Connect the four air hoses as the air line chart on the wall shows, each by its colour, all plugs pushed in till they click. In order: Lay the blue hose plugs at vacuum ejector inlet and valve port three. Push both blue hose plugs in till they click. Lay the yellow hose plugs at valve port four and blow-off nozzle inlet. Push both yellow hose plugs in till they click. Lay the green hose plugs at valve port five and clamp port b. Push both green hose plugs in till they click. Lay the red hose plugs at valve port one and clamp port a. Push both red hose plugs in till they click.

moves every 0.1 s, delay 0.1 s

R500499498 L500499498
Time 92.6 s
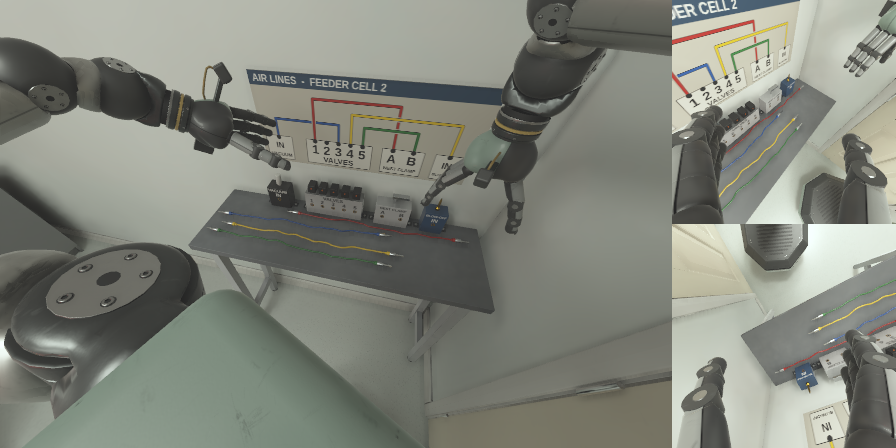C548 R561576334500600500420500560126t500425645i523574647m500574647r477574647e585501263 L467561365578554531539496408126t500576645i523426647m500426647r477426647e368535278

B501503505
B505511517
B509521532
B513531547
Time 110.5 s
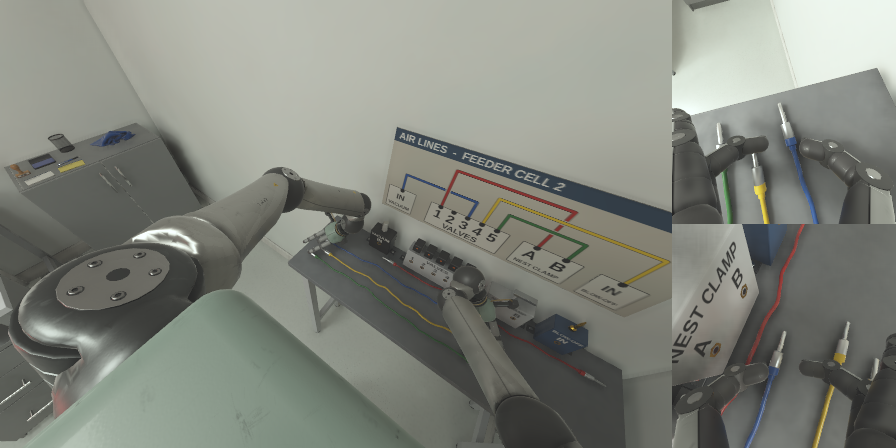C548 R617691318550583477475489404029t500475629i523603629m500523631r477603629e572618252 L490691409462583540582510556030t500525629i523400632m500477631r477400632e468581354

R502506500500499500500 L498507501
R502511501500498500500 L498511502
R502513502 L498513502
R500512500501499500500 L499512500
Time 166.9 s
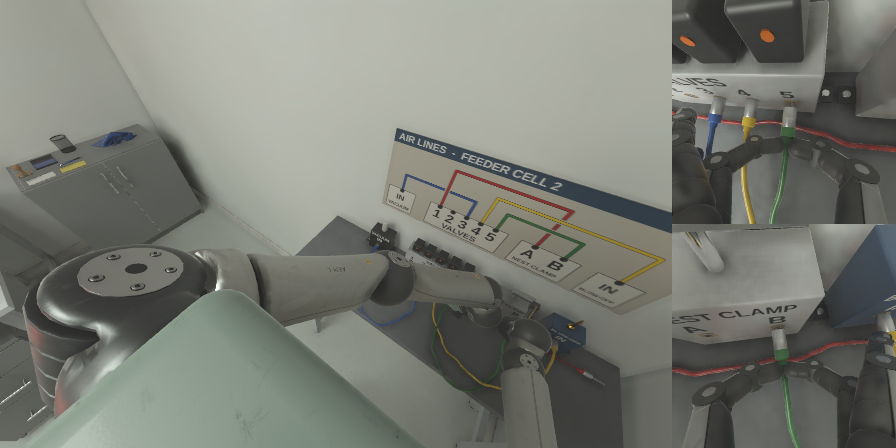C548 R636692318543584534574490433000t500489628i523594636m500507630r477593637e567635220 L600691346514581557580524446002t500513628i523407636m500493630r477406636e522595308

Li500501501m500512494r500502501e503499496
R503497505t500503500i500504497 L501498505
R501498502 L499499503t500492496i500502501m500514492r500502501
R499498500 L497499500
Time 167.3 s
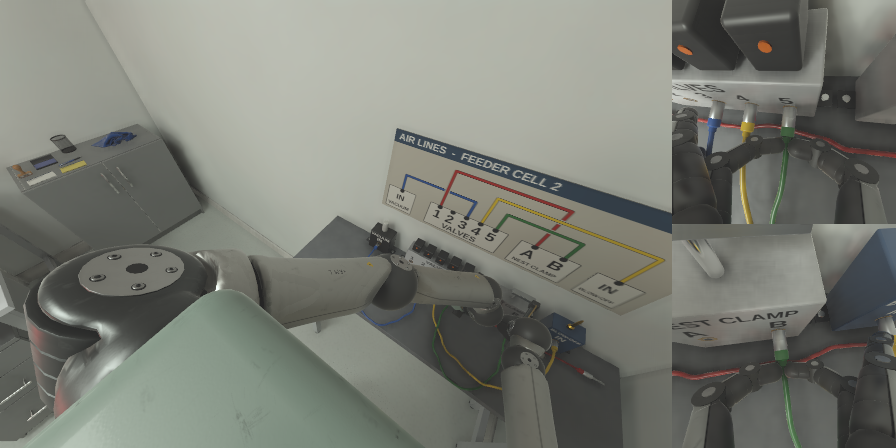C548 R636692318543583535574490433001t500489628i523595636m500508630r477596635e567635219 L600691346514581557580524446002t500513628i523408637m500493630r477408637e521595308

R497498498 L495499497t500491495i500502501m500515491r500502502
R497498498 Lt500493497m500512494
L496499498m500512493
Lt500492496
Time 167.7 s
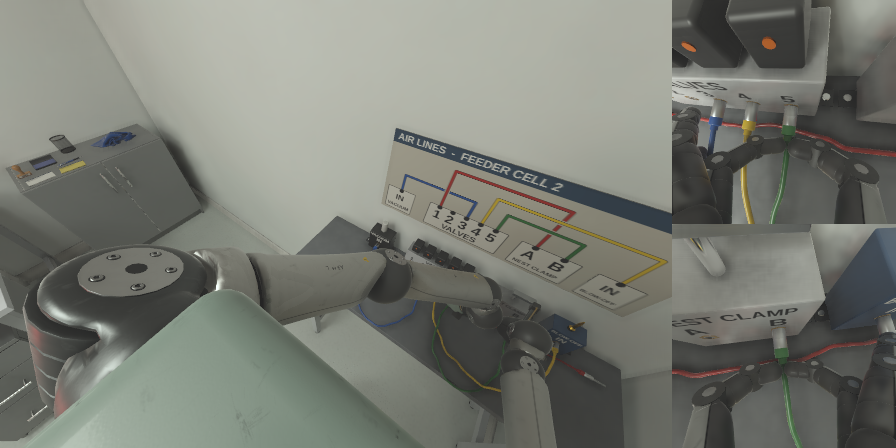C548 R634691316543583535574490433001t500489629i523598633m500507631r477597634e565636216 L598691344514581557581524446001t500513629i523410638m500494630r477408638e519595309

Lt500493497i500499500m500510494
Lt500493496i500499499m500511493r500500499
Lt500492496m500512493
R498499499t500504498i500499500r500501499 Lm500513492
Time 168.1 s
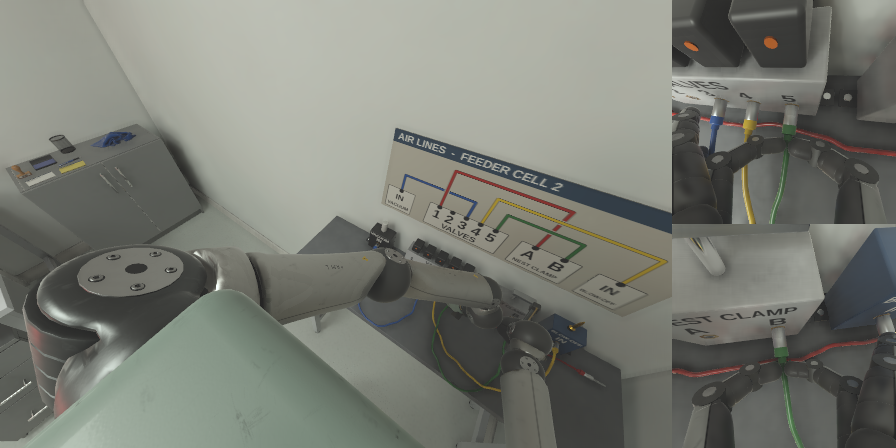C548 R634691316543583535574490433001t500489629i523598633m500507631r477597634e565636216 L598691344514581557581524446001t500513629i523409638m500495631r477409638e519595309

R498499498i500498501m500493496 Lt500491495r500500501
Rt500505497i500498502m500492495r500499500 Li500500501m500514491r500501501
Rt500506497i500494504m500491495 Lt500490494i500501501m500515490
Ri500493505m500490494r500501499
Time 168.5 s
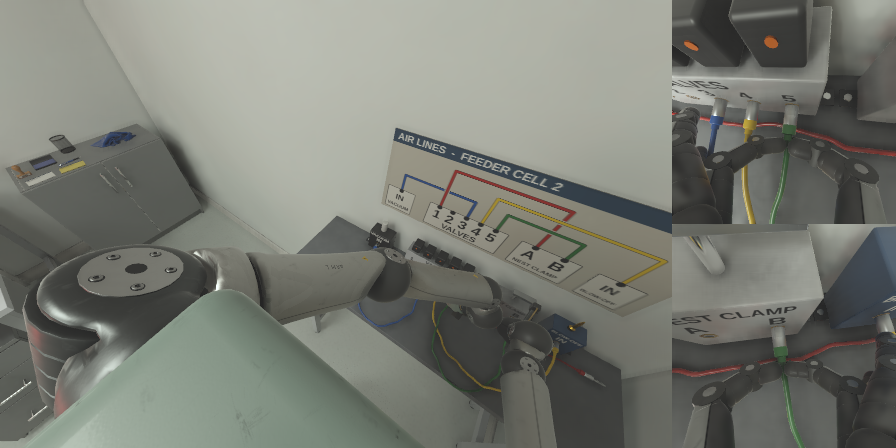C548 R634691315543583535574490433000t500489629i523596635m500507631r477593637e565636216 L598691344514581557581524446000t500513629i523408638m500495631r477409638e519595309

Rt500507496i500496503 Lt500489494i500502501m500516489r500502501
Ri500497502m500489493 Lt500489493i500502501m500517488
Rt500506496i500499500m500490494 Lt500490494i500501500m500515490
Rt500501498i500504497m500497497 Lt500495496i500495497m500506494r500496497
Rt500495499i500510492m500505499r500511491 Lt500502499i500490493m500494499r500491494
Rt500493500i500511492m500509500 Lt500505500i500489492m500489500r500490493
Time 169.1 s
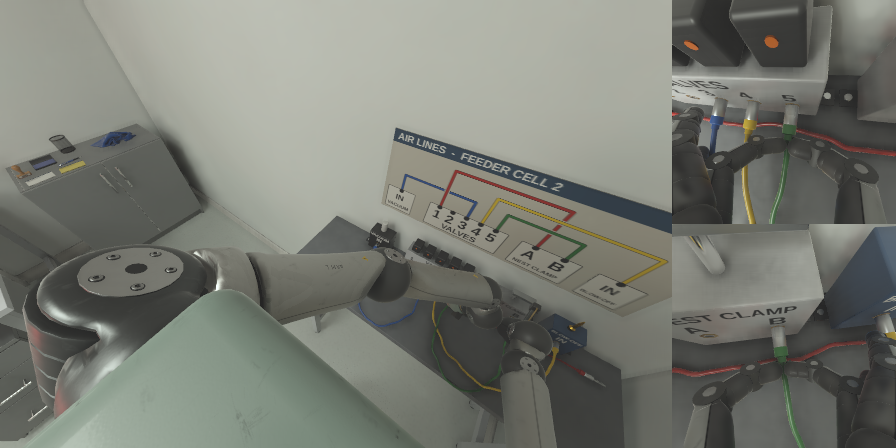C548 R634691315543583535574490433001t500489629i523592637m500508631r477592638e565636216 L598691344514581557581524446001t500513629i523409638m500494631r477408637e518595309

Rt500493500i500508493m500508500r500509493 Lt500505500i500491493m500489500r500491493
Ri500505496 Lt500505500i500494495
Rt500498500m500502500r500502498 Lt500502500m500497500
hold
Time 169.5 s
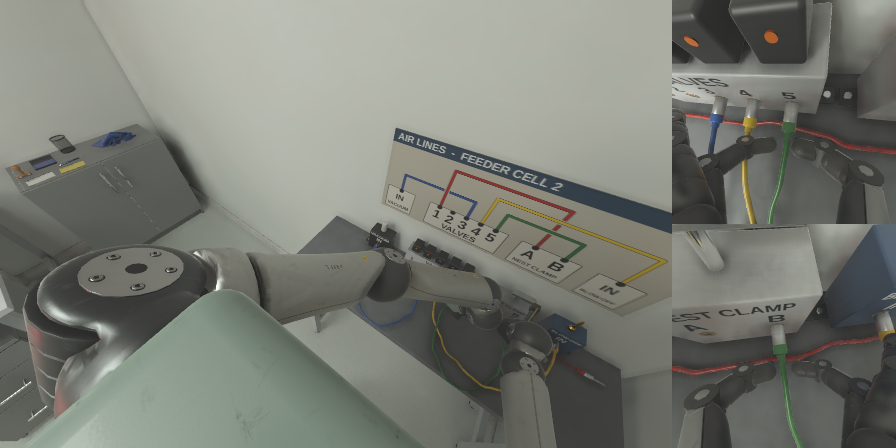C548 R634691315543583535574490433016t500482629i523602629m500516631r477601630e565636216 L598691344514581557581524446017t500518629i523398630m500484630r477399631e519595310

R499498500 L499498499m500501500r500498498
R498494498 L498494498t500499500
R497488496 L496489496
R496481493 L492483494
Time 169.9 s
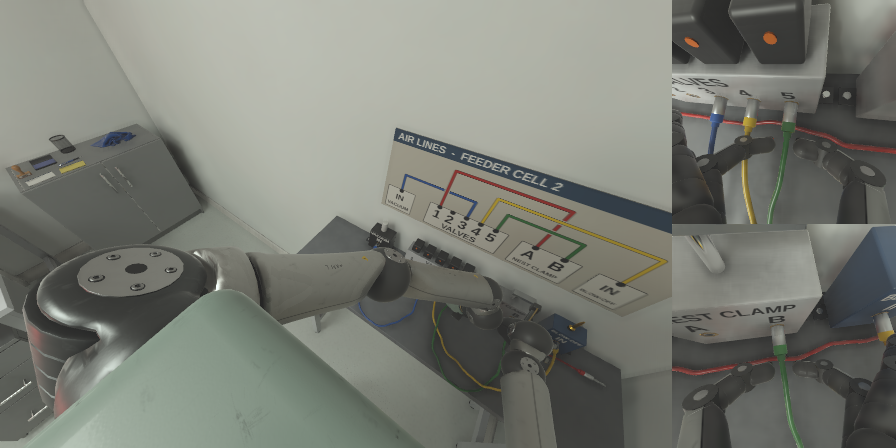C548 R634690315543583535574490433017t500482629i523603629m500516631r477602629e564636215 L597690343514581557581524446016t500518629i523398629m500484630r477399631e518594311

R495475489 L488478493
R495470482e502501483 L482474493
R496470477 L476474495
R498474475500501500500 L471476500500499500500
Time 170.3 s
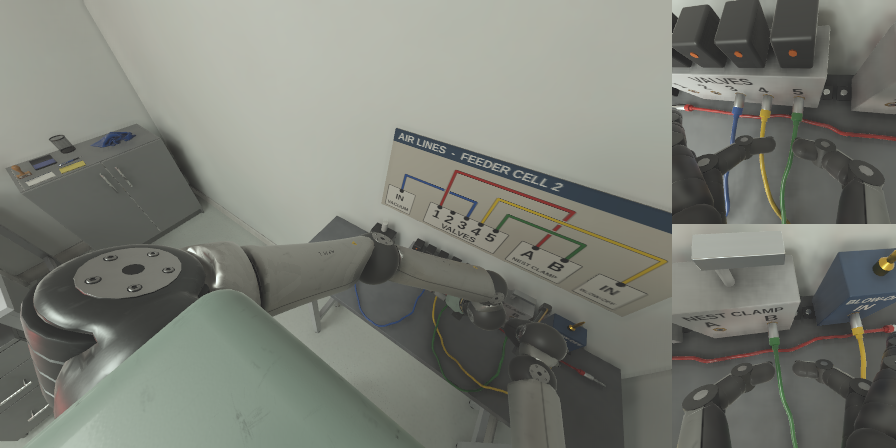C548 R632679309543583535574490433017t500482629i523603629m500516631r477602629e565637207 L592681340514581557581524446016t500517629i523398629m500484630r477399631e511594322

R499481478500502500500t500499500m500501500 L468481509500498499500r500498498e473506524
R499490486500503500500 L467489519501498497500t500498499i500501501m500505498r500499499
R498497492499504500500t500498500m500503500 L467496528501498496500t500500501i500499500m500501500r500498498
R498500496499504500500 L469501534501497495500t500496500m500503500
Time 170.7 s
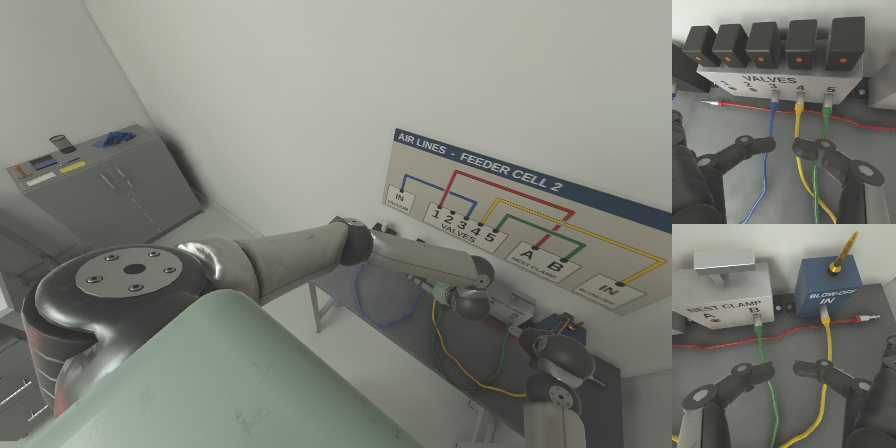C548 R632673301544583534571490431018t500481629i523603629m500517631r477602629e565637202 L579674346516580558582521447013t500517628i523398629m500486630r477400631e498595334

R499501498500505499500t500497500 L473506535501497495500t500496499i500502502m500505498r500499499
R498502498500505500500m500502500 L476511532501497496500t500499500i500501501m500500501r500498498
R499502497500504500500t500497500m500502500 L481515529501498497500t500498500m500502501
R499501497500504500500m500502500 L488521525501498498500t500495498i500501500m500507497r500498498
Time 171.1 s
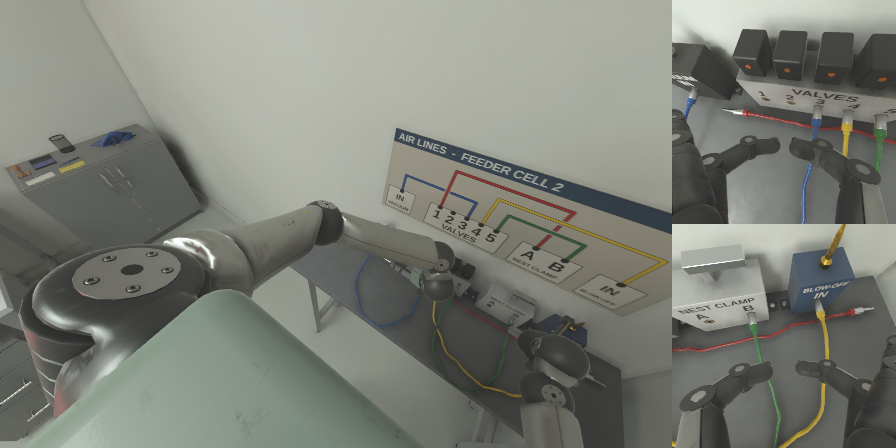C548 R632674299546583530567490426023t500479628i523603629m500519631r477602629e569636200 L569678360519578560586517452008t500514628i523398630m500489630r477401632e486592343

R499501497500505500500t500498501m500502500 L492523523502498498500t500500501i500499499m500500501r500497497
R499501498500504500500t500497501m500502500 L494521519t500499500i500499499m500502500
R499501499500503500500m500502500 L495516514501500499500m500497502
R498500500500502500500t500498500 L496511509501500499500r500497498
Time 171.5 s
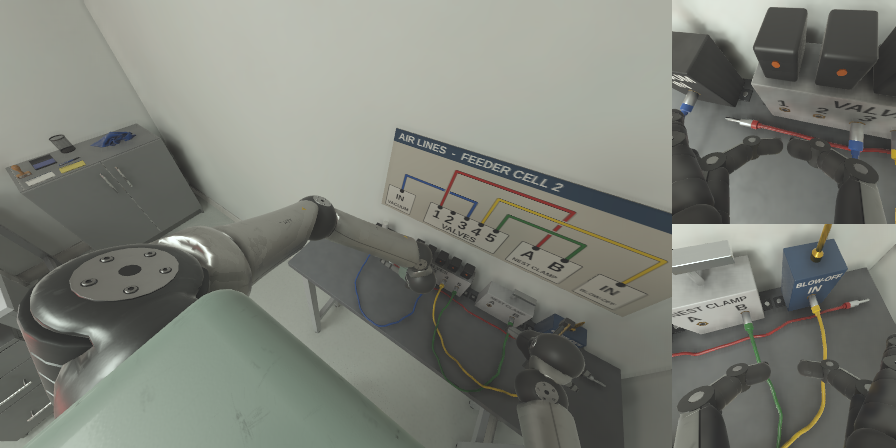C548 R632674299548583527562490422027t500477629i523603629m500522631r477602629e572635200 L566687370519576562587516454004t500513628i523398629m500491630r477401633e485592343

L497506505
Lr500496496
hold
Lr500498498
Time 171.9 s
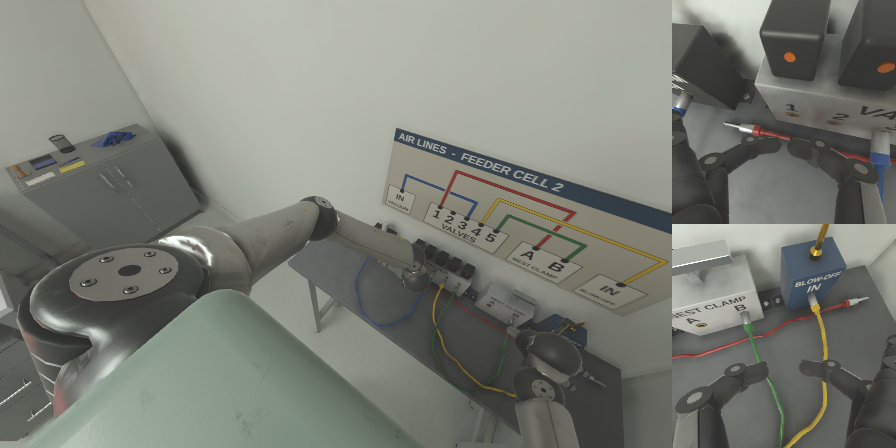C548 R632675299548583527561490421029t500476629i523603629m500523631r477602629e573635200 L565690372519576562587516454005t500513628i523397629m500490630r477399630e485593343

hold
R499499499
hold
R500499499 L500500499
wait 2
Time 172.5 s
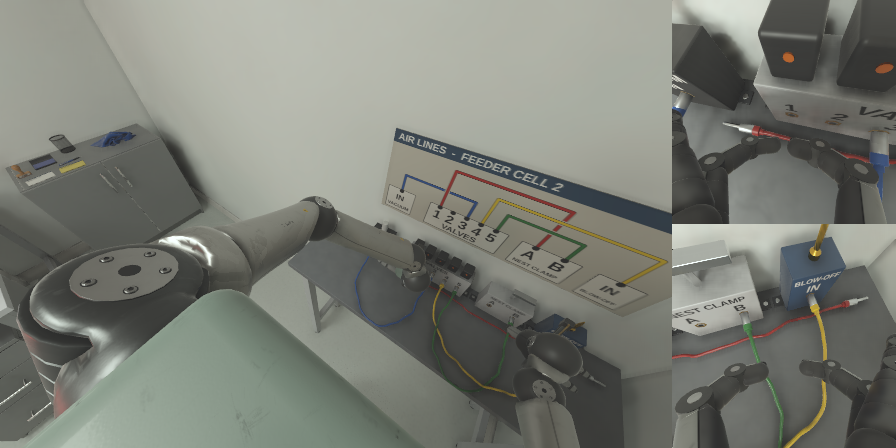C548 R632675299548583527561490421029t500476629i523603629m500523631r477602629e572635200 L565690372519576562587516454006t500513628i523397629m500489630r477397629e486593343

hold
L501501501
L502504504500502500500
L503507507500503500500
L504509509500503500500
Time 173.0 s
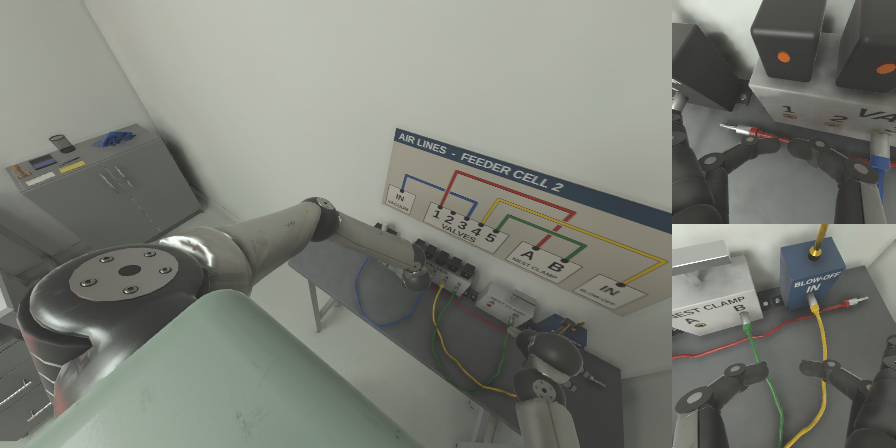C548 R632675299548583527561490421029t500476629i523603629m500523631r477602629e572635201 L566692373520576562587516452006t500513628i523397629m500489630r477397629e487592343

L503511506500502500500
L501511503
L500511501
L499509500
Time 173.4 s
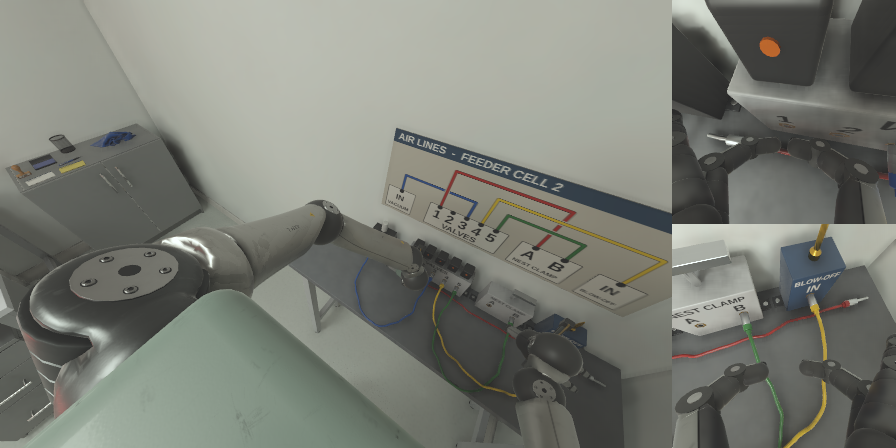C548 R632675299548583527561490421029t500476629i523603629m500523631r477602629e572635200 L568697376521576562585516451006t500513628i523397629m500489630r477397629e489594340

L497505498
L496502495500499500500
L494500491500497500500
L491499487499495499500
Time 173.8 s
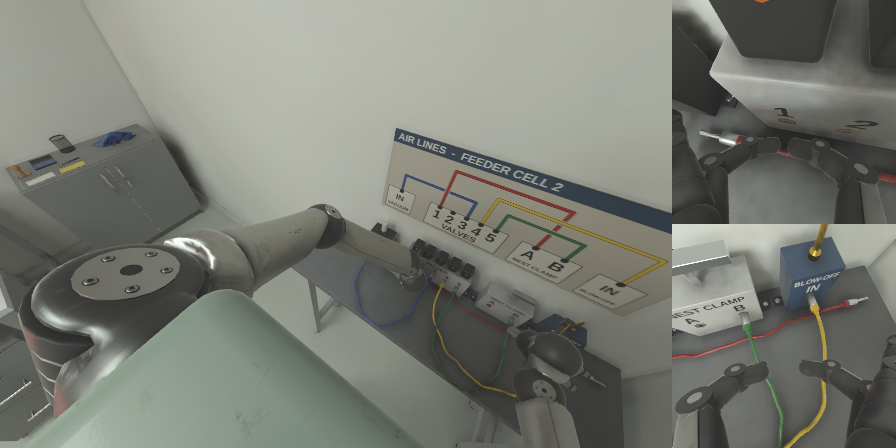C548 R632675299548583527561490421029t500476629i523603629m500523631r477602629e572635200 L567699375521576562586516452006t500513628i523397629m500489630r477397629e489595339

L490499486499494500500
L490499487499494500500t500500501e495509497
L490499486499494500500
L487499486499494500500
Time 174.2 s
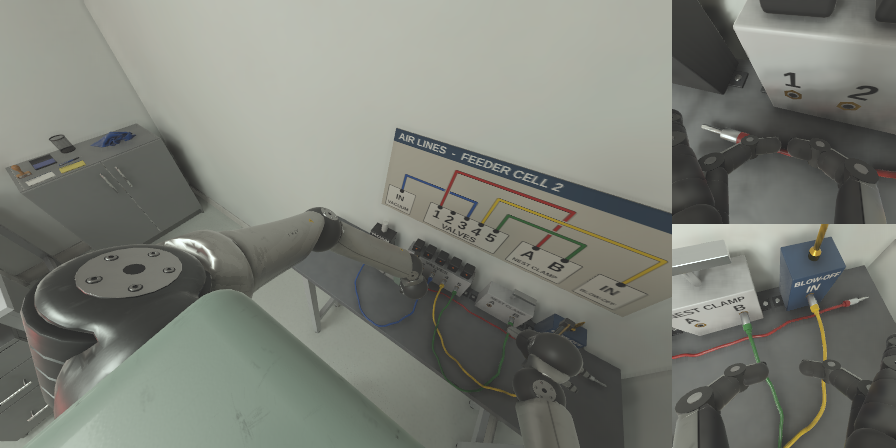C548 R632675299548583527561490421029t500476629i523603629m500523631r477602629e572635201 L563699369516577562590515459006t500513629i523397629m500489630r477397629e486598339

L488499485499494500500
L489500485499494500500
L490499486500494500500
L490498487500494500500
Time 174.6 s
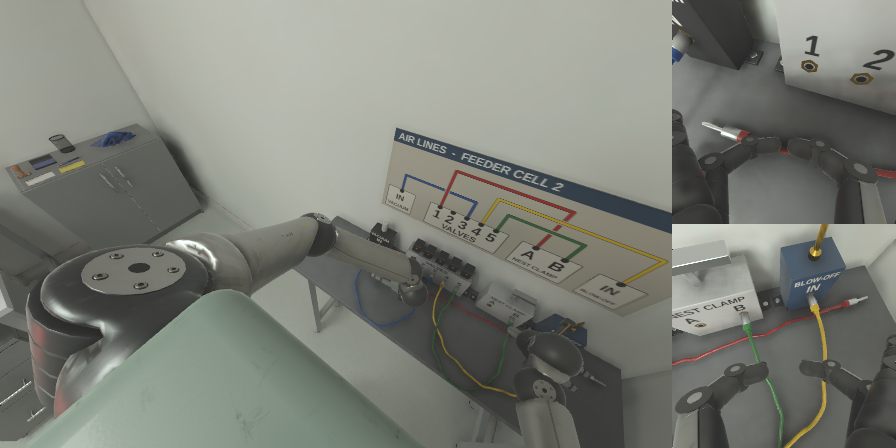C548 R632674299548583527561490421029t500476629i523603629m500523631r477602629e572635201 L558699363510578562593514467006t500513629i523397629m500489630r477397629e484602338

L493494494499493500500t500500499
L496489501498491500500m500499500
L499484506497487499500
L499483508497484499500t500502500m500498500
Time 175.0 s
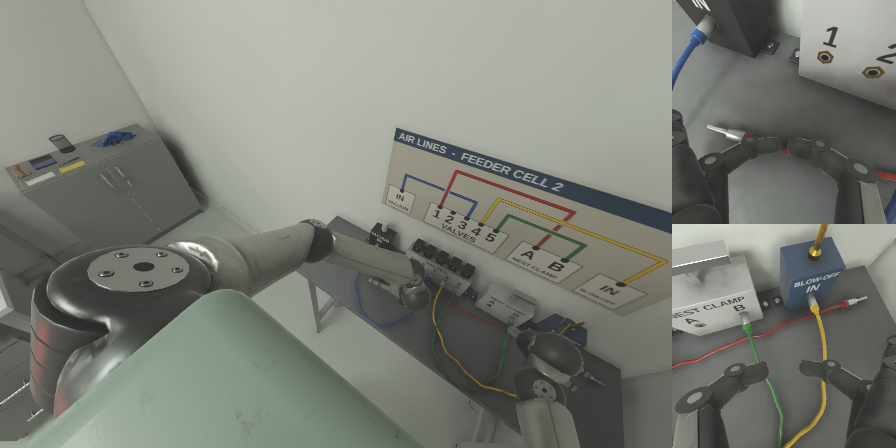C548 R632674299548583527561490421029t500476629i523603629m500523631r477602629e573635201 L556695362503579561597513478006t500513629i523397629m500489630r477397629e484605335

L497487510497483499500t500505500m500495500
L496493511498482499500t500502500m500498500
L495496512498482499500t500504500m500496500
L495496511498483500500t500501500m500499500
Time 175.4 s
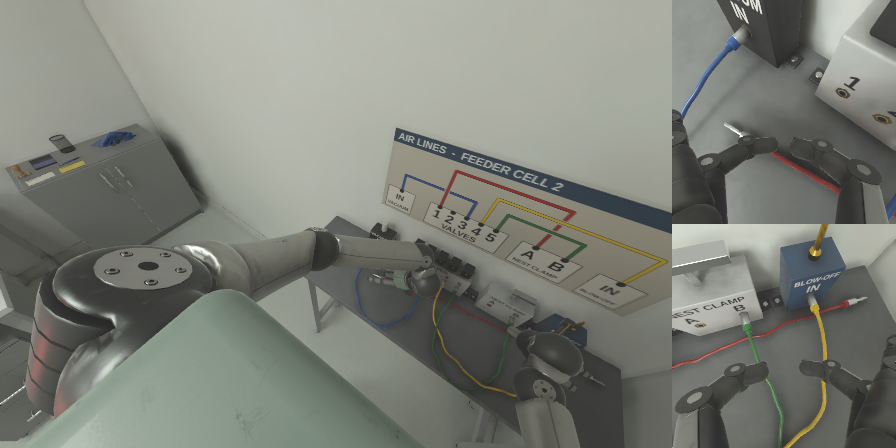C548 R632674299548583527561490421029t500476629i523603629m500523631r477602629e572635201 L555691366489582557599511503012t500515629i523397629m500486630r477397629e489606331

L495497509498486500500t500505500m500496500e513499492
L497497506499490499500t500507500m500493500
L497498503t500508501m500493500
L499498500500499500500
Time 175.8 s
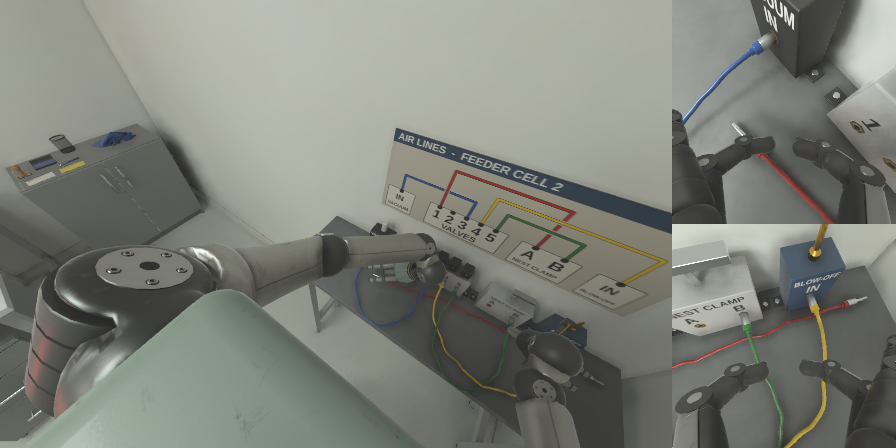C548 R632675299548583527561490421029t500476629i523603629m500523631r477602629e572635200 L553691370480583551597511521021t500520628i523397629m500481630r477397629e492606329

Lm500497500
Lt500502500
hold
L497499499500498500500
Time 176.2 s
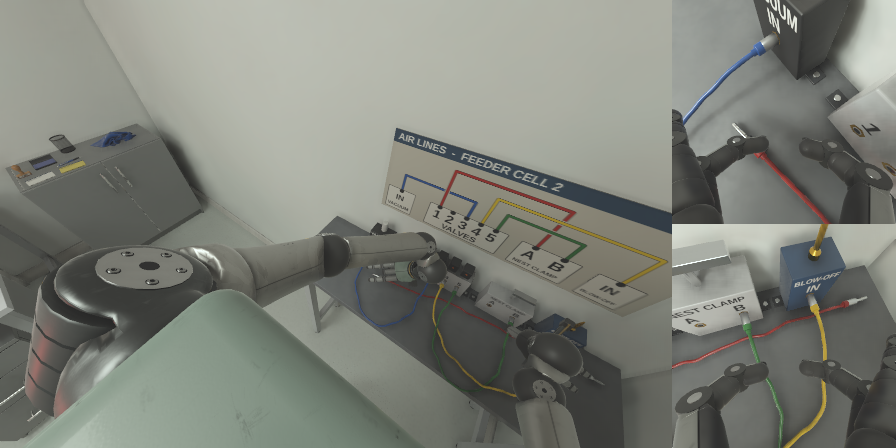C548 R632675299548583527561490421029t500476629i523603629m500523631r477602629e572635201 L553691370479583551597511521030t500524629i523397629m500477631r477397629e492606329

L495499497500495500500
L493499495500492500500
L491500493500488500500
L489500492500486499500
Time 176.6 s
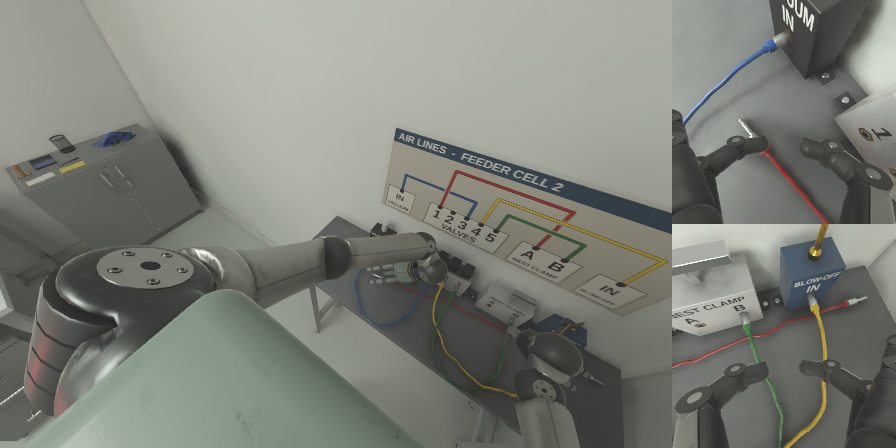C548 R632675299548583527561490421029t500476629i523603629m500523631r477602629e572635200 L551691368473583548594511533030t500525629i523397629m500477631r477397629e494607326

L488499491500485499500
L488499492500486500500
L490499493500487501500
L492500495501490500500
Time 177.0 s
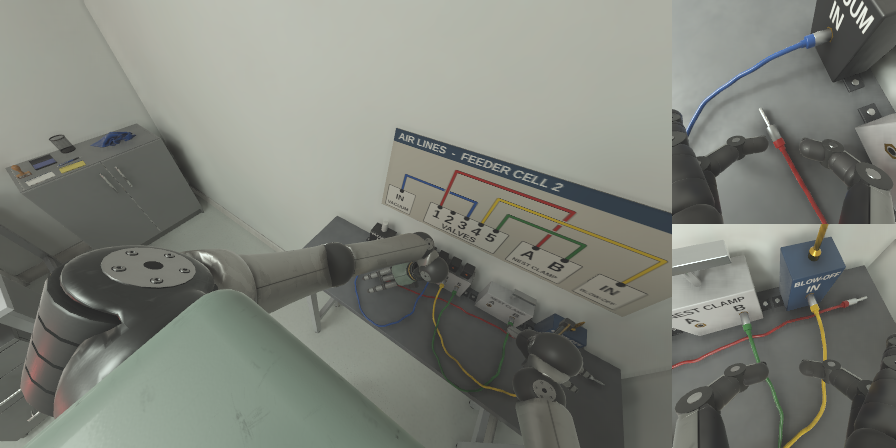C548 R632675299548583527561490421029t500476629i523603629m500523631r477602629e572635201 L546691365464584542585511552030t500525629i523397629m500477631r477397629e496608323

L494500496501494500500
hold
L497499498500499500500
L498499499
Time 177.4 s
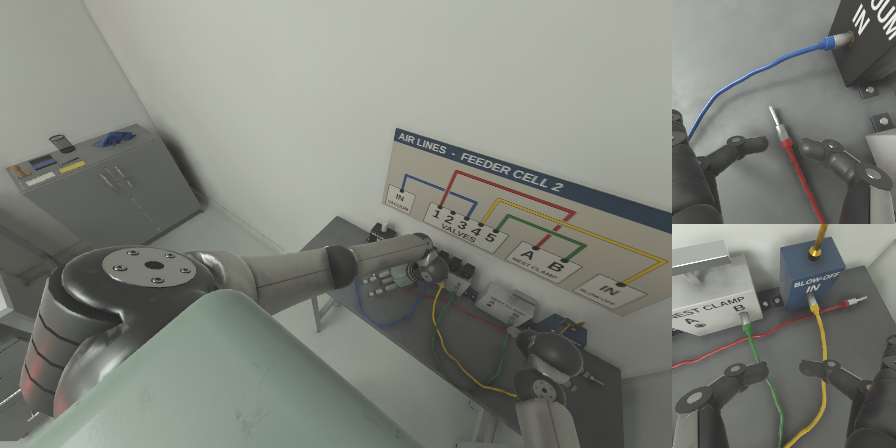C548 R632675299548583527561490421029t500476629i523603629m500523631r477602629e572635201 L545691364462583540582510556030t500525629i523397629m500477631r477397629e496609322

hold
hold
L497501500
L496505500
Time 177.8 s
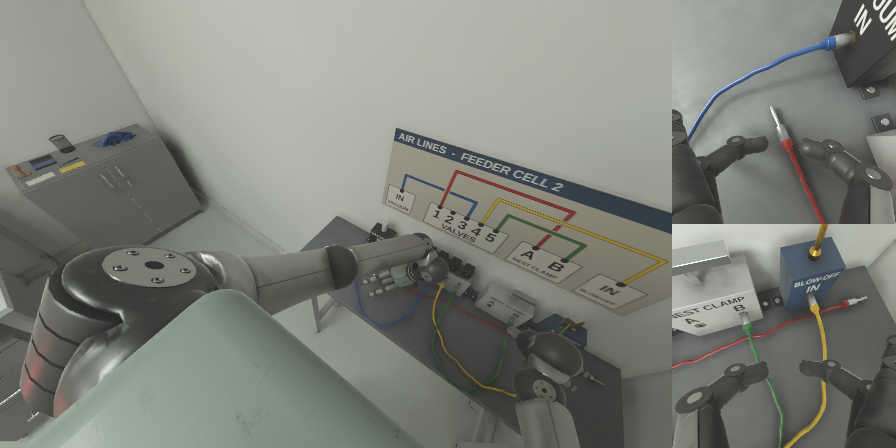C548 R632675299548583527561490421029t500476629i523603629m500523631r477602629e572635201 L545692364462583540582510557030t500525629i523397629m500477631r477397629e496609322

L495510500
L495513500
L496512500499501500500
L497511500
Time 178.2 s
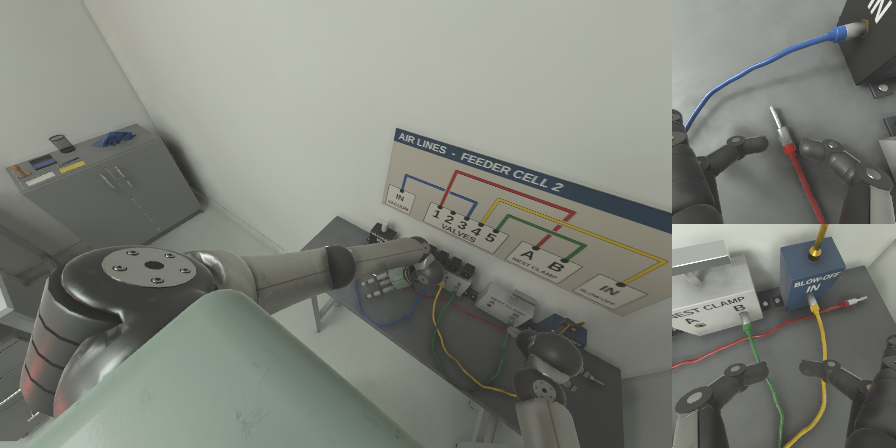C548 R632675299548583527561490421029t500476629i523603629m500523631r477602629e572635201 L543697365462583540582511556030t500525629i523397629m500477631r477397629e496609323

L498508499
L499505499
L499502499
hold
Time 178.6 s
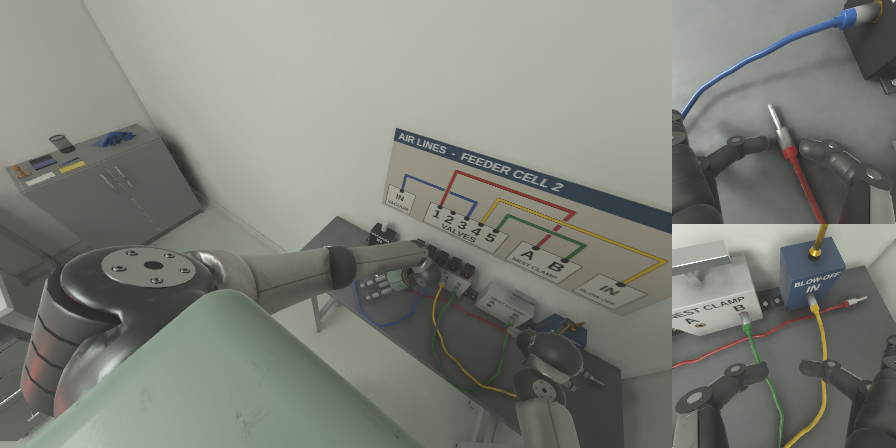C548 R632675299548583527561490421029t500476629i523603629m500523631r477602629e572635201 L543700365462583540582511556030t500524628i523397629m500477631r477397629e497609323

hold
Lt500498501m500502500
Lt500495501m500505500
L498500498500500500500
Lm500505500
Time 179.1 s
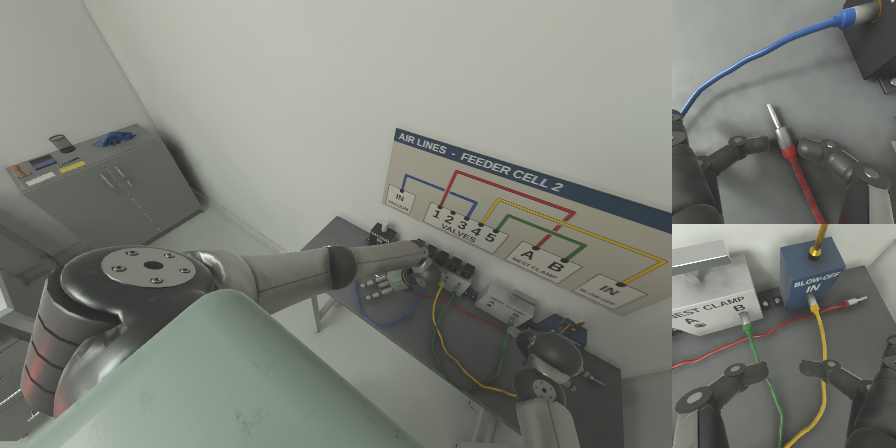C548 R632675299548583527561490421029t500476629i523603629m500523631r477602629e572635201 L543700365462583540582510556023t500521629i523397629m500480631r477397629e496609323

Lt500497500m500505500
Lm500505500
Lt500497500m500505500
Lt500497500m500505500
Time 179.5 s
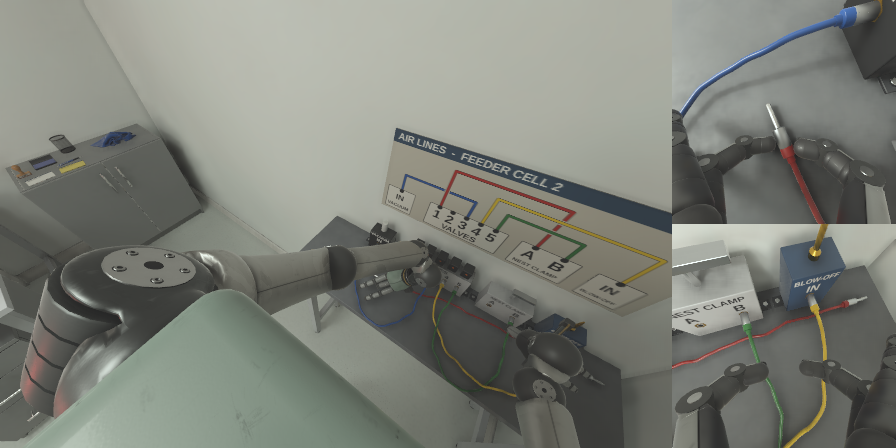C548 R632675299548583527561490421029t500476629i523603629m500523631r477602629e572635201 L543700365462583540582510556016t500519629i523397629m500485631r477397629e496609323

Lt500498499m500505498r500501501
Lt500492495i500504504m500515490r500505504
Lt500486490i500506505m500523482r500506505
Lt500488493i500506505m500518487r500506505
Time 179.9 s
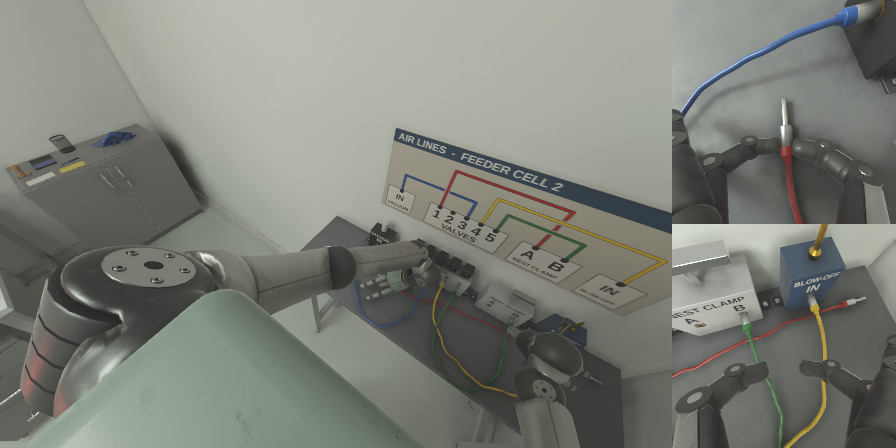C548 R632675299548583527561490421029t500476629i523603629m500523631r477602629e572635201 L543700365462583540582511556009t500516627i523400632m500490629r477400631e496609322

Lt500490495i500506505m500515492r500506505
Lt500490495i500506505r500506505
L499499500t500488494i500506505m500518489r500506505
Lt500486492i500506504m500521486r500506505
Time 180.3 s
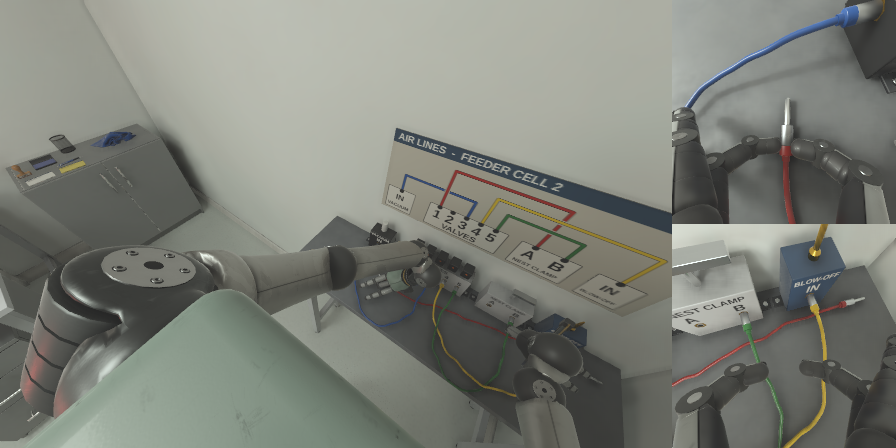C548 R632675299548583527561490421029t500476629i523603629m500523631r477602629e572635201 L543700365462583540582511556008t500516628i523407637m500490630r477403634e497609323

Lt500485491i500504503m500523483r500506505
Lt500483489i500503502m500526480
Li500503502r500508506
Lt500481488i500501501m500528479
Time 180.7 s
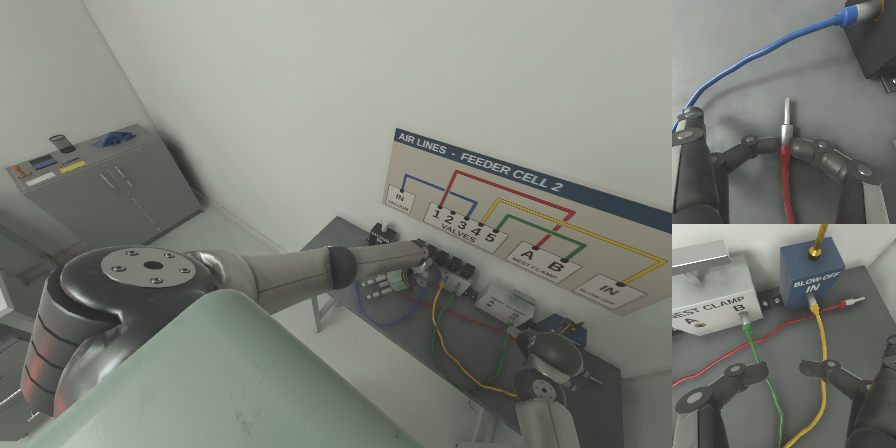C548 R632675299548583527561490421029t500476629i523603629m500523631r477602629e572635201 L543700365462583540582511556008t500515628i523411640m500490630r477404635e497609322

Li500501500
hold
L498500500
L497498501
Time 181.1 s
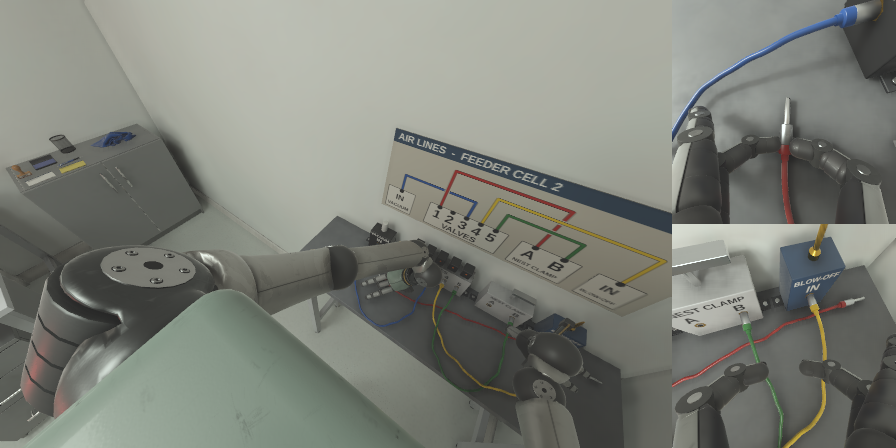C548 R632675299548583527561490421029t500476629i523603629m500523631r477602629e572635201 L543699365462583539582512556008t500515629i523416643m500489631r477405636e497609323

L496494501
L495489501i500494497m500528477
L492484500501500499500t500483488m500527478r500504502
L487482501t500486491i500496498m500522484r500503502e483512500
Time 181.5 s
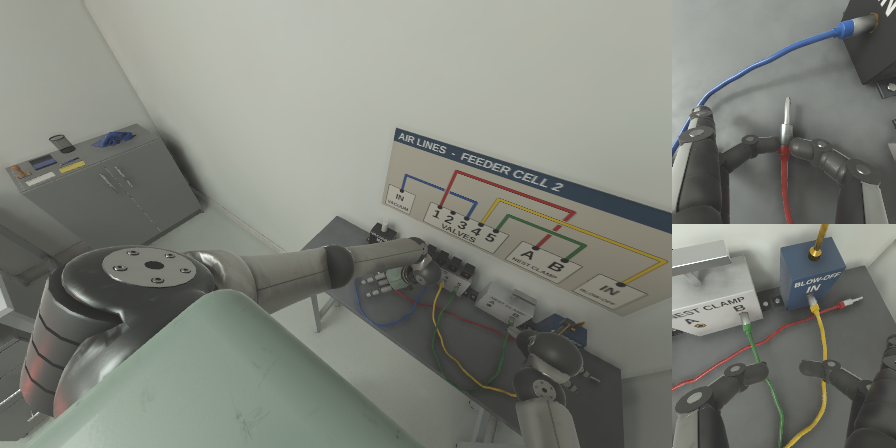C548 R632675299548583527561490421029t500476629i523603629m500523631r477602629e572635200 L541695365462584540582510556007t500515629i523414642m500489631r477411640e493610323

L483481503501500500500t500490493i500501500m500517488r500503502e479517495
R498499500500501499500 L477485505t500489493i500502501m500519487r500504502e476520492
L473489506t500487491i500500499m500522484r500501500e473520491
R498500502500504500500 L470493507t500485490m500524482r500499499e470519491
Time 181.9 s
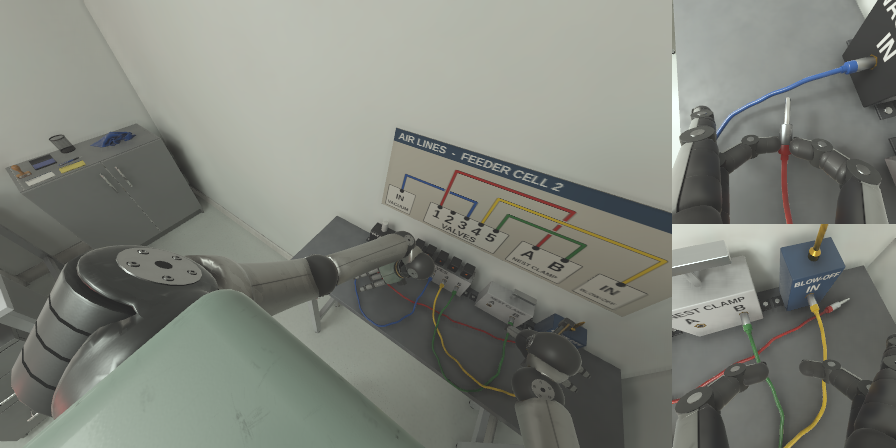C548 R632675299549583526560489421029t500476629i523603629m500523631r477602629e574634200 L533689367463584540582510556007t500515629i523418644m500490631r477416643e482619320

R495500504500507500500 L468494508t500483488m500526479r500501500e468517492
R492500507500511500500 L468496507501500500500t500484489m500526480r500504502e468514493
R490500509500514500500 L469496507t500486490m500523482e470511495
R488501511499516501500 L468497508t500489493i500496497m500518487r500506503e470508497
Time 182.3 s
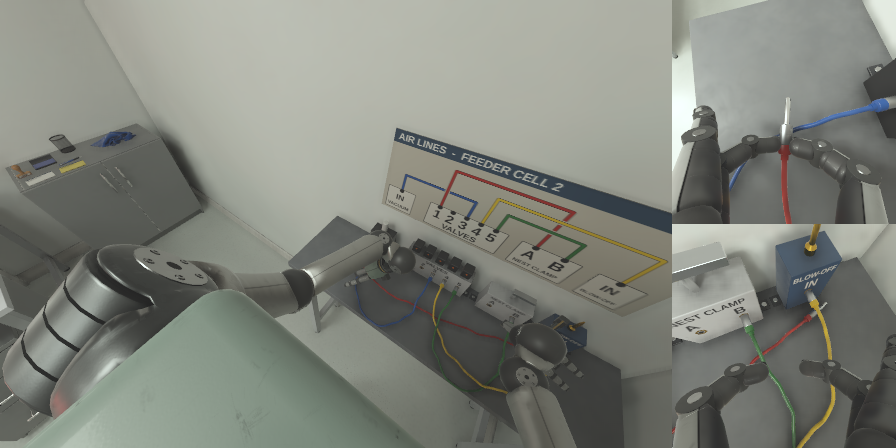C548 R629675302552583519547490412029t500476629i523603629m500523631r477602629e584630206 L520687371463583541582509556007t500515629i523417644m500490631r477417643e469626316

R487502512499517501500 L468498509t500491494i500495497m500515490e473505498
R488501512500518500500 L468500510
R489501511500518500500 L468501511
R489501511500518500500 L467502512
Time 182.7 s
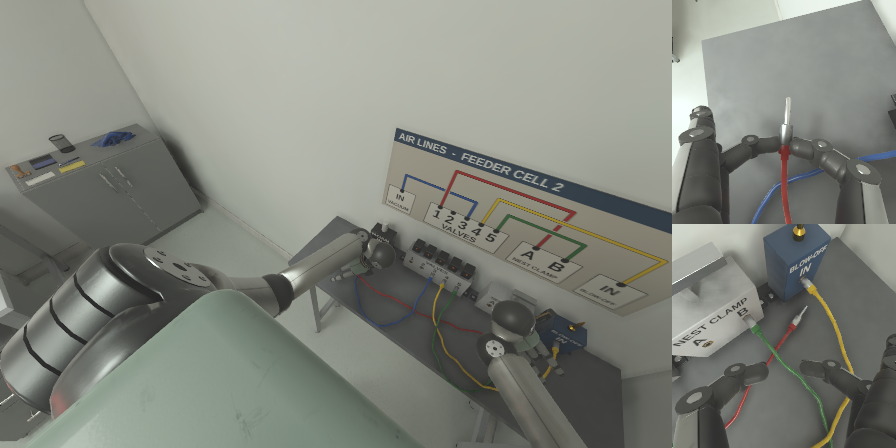C548 R625676306555583504522490403030t500476629i523603629m500523631r477602629e593623221 L506688376463583541582509556008t500515629i523415643m500490631r477421645e457628315

R488501511499518500500 L468501512
R488501510499518500500 L468501513e474496506
R488502510500518501500 L468501513e473495507
R488505511500516501500 L468502513t500491495i500497498e475493508
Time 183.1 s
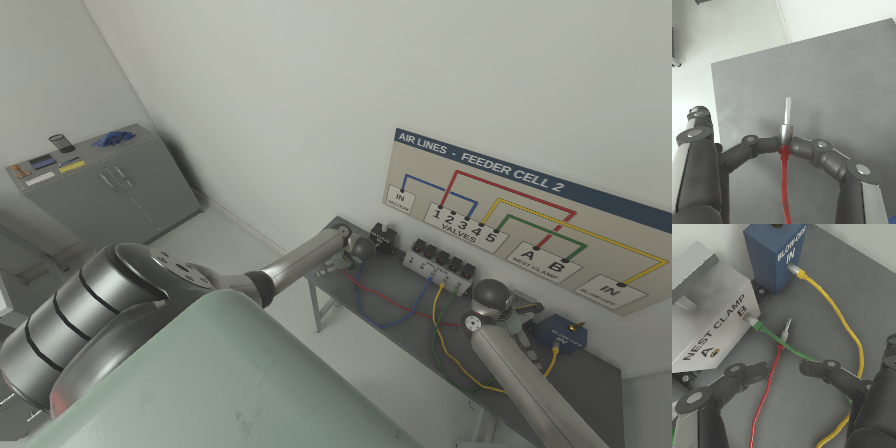C548 R620677311554583488495489401030t500476629i523603629m500523631r477602629e592618236 L493689382463583541582509556008t500515629i523415642m500490631r477421645e446627317

R487508512500515500500 L468502513e476490510
R486514513500514500500 L467503511
R486518513500512500500 L468504509
R485521512500509500500 L472503509
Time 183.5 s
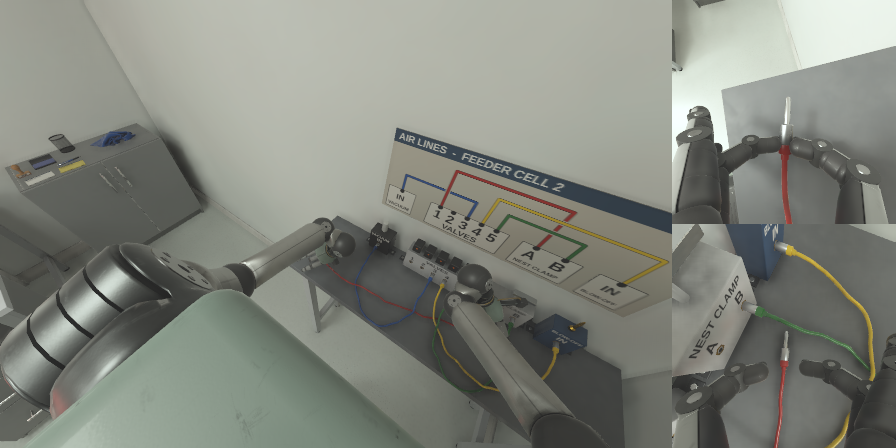C548 R615683317550583477474489404030t500476629i523603629m500523631r477602629e579618250 L479690387463583541582509556007t500515629i523415642m500490631r477421645e434622321

R486520510501507500500 L477502508
R490516506501505500500 L484501505
R495509502500503500500 L491500501
R498504500 L497499499
